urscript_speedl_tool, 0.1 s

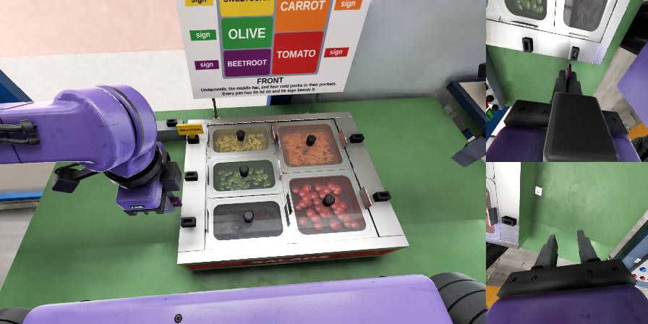R 449 367 252, 0 100 0, 83 0 56, 40. L -140 385 153, -1 100 -1, 7 0 -100, 9. Base. Head -4 58. Camera 1360, 0 85 53, 100 0 0

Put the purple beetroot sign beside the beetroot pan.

speedl(in_tool([0.000, 0.000, 0.000, 0.00, 0.00, 0.00]), a=5) # right
rq_move(147) # right
speedl(in_tool([0.041, 0.018, 0.051, 0.00, 0.00, 0.00]), a=5) # left
rq_move(254) # left
set_base([0.000, 0.000, 0.00])
set_head([0.00, 0.00])
